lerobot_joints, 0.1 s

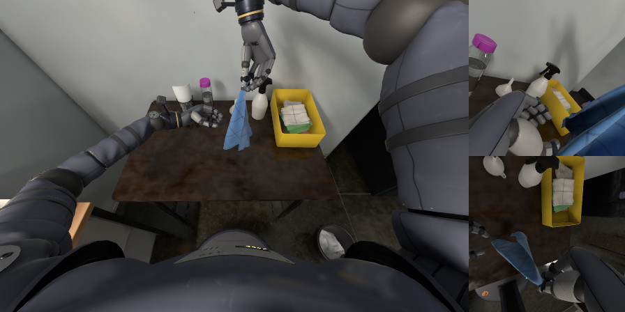R joints 112 4 -107 53 122 -114 93, 523 -31 1037, -67 28 -69, 35 -70 -62, 0, tips 15 42 126, 22 51 126, 4 49 127, -13 47 121, -27 49 109. L joints 46 43 -60 83 138 -37 -3, 567 68 859, -30 -92 -25, -95 31 0, 34, tips 15 -23 124, 21 -71 125, 4 -71 125, -13 -72 121, -28 -73 109. Torso joints 603. Base. Head 0 57. Camera 120 0 1300, 54 0 -84, 0 -100 0
{"right_j1.pos": 112.0, "right_j2.pos": 4.2, "right_j3.pos": -106.7, "right_j4.pos": 52.7, "right_j5.pos": 122.0, "right_j6.pos": -114.0, "right_j7.pos": 93.0, "right_grip.pos": 0, "right_thumb_x.pos": 15.3, "right_thumb_y.pos": 42.1, "right_thumb_z.pos": 125.8, "right_index_x.pos": 22.0, "right_index_y.pos": 51.4, "right_index_z.pos": 126.0, "right_middle_x.pos": 4.0, "right_middle_y.pos": 48.7, "right_middle_z.pos": 126.5, "right_ring_x.pos": -12.9, "right_ring_y.pos": 46.8, "right_ring_z.pos": 121.1, "right_little_x.pos": -27.4, "right_little_y.pos": 48.7, "right_little_z.pos": 109.2, "left_j1.pos": 46.3, "left_j2.pos": 42.9, "left_j3.pos": -59.7, "left_j4.pos": 83.0, "left_j5.pos": 138.4, "left_j6.pos": -36.9, "left_j7.pos": -3.2, "left_grip.pos": 35, "left_thumb_x.pos": 14.9, "left_thumb_y.pos": -22.5, "left_thumb_z.pos": 124.3, "left_index_x.pos": 20.7, "left_index_y.pos": -71.3, "left_index_z.pos": 125.3, "left_middle_x.pos": 3.8, "left_middle_y.pos": -71.4, "left_middle_z.pos": 125.4, "left_ring_x.pos": -12.8, "left_ring_y.pos": -71.7, "left_ring_z.pos": 121.3, "left_little_x.pos": -27.6, "left_little_y.pos": -73.5, "left_little_z.pos": 109.4, "t1.pos": 602.8, "forward.pos": 0.0, "left.pos": 0.0, "turn_left.pos": 0.0, "pan.pos": 0.1, "tilt.pos": 57.4}

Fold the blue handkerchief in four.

{"right_j1.pos": 112.0, "right_j2.pos": 4.2, "right_j3.pos": -106.7, "right_j4.pos": 52.7, "right_j5.pos": 122.0, "right_j6.pos": -114.0, "right_j7.pos": 93.0, "right_grip.pos": 0, "right_thumb_x.pos": 16.8, "right_thumb_y.pos": 59.7, "right_thumb_z.pos": 120.0, "right_index_x.pos": 20.1, "right_index_y.pos": 40.4, "right_index_z.pos": 122.0, "right_middle_x.pos": 4.8, "right_middle_y.pos": 43.7, "right_middle_z.pos": 123.8, "right_ring_x.pos": -12.8, "right_ring_y.pos": 46.7, "right_ring_z.pos": 121.1, "right_little_x.pos": -27.1, "right_little_y.pos": 49.3, "right_little_z.pos": 109.2, "left_j1.pos": 46.3, "left_j2.pos": 42.9, "left_j3.pos": -59.7, "left_j4.pos": 83.0, "left_j5.pos": 138.4, "left_j6.pos": -36.9, "left_j7.pos": -3.2, "left_grip.pos": 35, "left_thumb_x.pos": 15.0, "left_thumb_y.pos": -22.3, "left_thumb_z.pos": 124.3, "left_index_x.pos": 20.7, "left_index_y.pos": -71.4, "left_index_z.pos": 125.2, "left_middle_x.pos": 3.8, "left_middle_y.pos": -71.5, "left_middle_z.pos": 125.3, "left_ring_x.pos": -12.8, "left_ring_y.pos": -71.8, "left_ring_z.pos": 121.3, "left_little_x.pos": -27.6, "left_little_y.pos": -73.5, "left_little_z.pos": 109.4, "t1.pos": 602.8, "forward.pos": 0.0, "left.pos": 0.0, "turn_left.pos": 0.0, "pan.pos": 0.1, "tilt.pos": 57.4}
